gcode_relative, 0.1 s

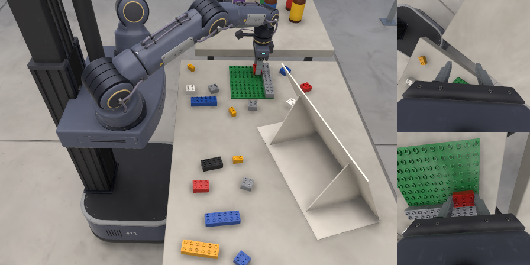R 531 192 30, -1 1 -100, -1 100 1, 46. L 366 335 123, 0 0 -100, 82 57 0, 55. Base. Camera 328 -894 851, -2 67 -75, 100 3 0

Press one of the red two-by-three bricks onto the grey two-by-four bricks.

T1 G91 G1 X0.5 Y0.0 Z-1.1 A0.0 B0.0 C0.0 S36.4
